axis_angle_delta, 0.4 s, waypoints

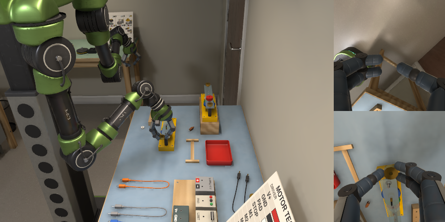R 366 18 113, -2 1 -100, -100 4 2, 17, tips 0 -17 146, 12 17 146, -12 18 147. L 100 759 142, 0 0 -100, 85 53 0, 22, tips 0 20 130, 12 -19 130, -12 -19 131. Base. Camera 499 -1005 851, -9 85 -51, 100 7 -5

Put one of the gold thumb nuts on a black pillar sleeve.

right position: 1.0 3.5 0.9; rotation: 0.81 0.59 0.00 0.5; gripper: 0.3; thumb: 0.0 0.7 -0.2; index: 0.0 -0.5 -0.1; middle: 0.0 -0.7 -0.2
left position: 0.0 0.0 0.0; gripper: 2.2; thumb: 0.0 0.0 0.0; index: 0.0 0.0 0.0; middle: 0.0 0.0 0.0
base: 0.0 0.0 0.0
